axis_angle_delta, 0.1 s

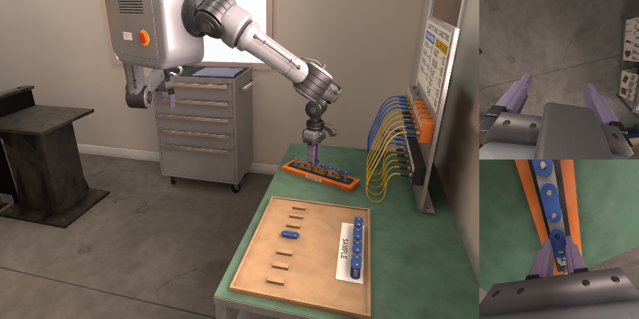R 433 -355 918, 0 0 -100, -100 -4 0, 24. L 361 500 1008, 0 0 -100, 0 -100 0, 94. Base. Camera -777 -1092 1539, 66 63 -41, 68 -73 -2

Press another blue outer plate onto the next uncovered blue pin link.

right position: 0.0 0.0 -0.6; rotation: 0.28 -0.85 -0.44 0.1; gripper: 0.0
base: 0.0 0.0 0.0
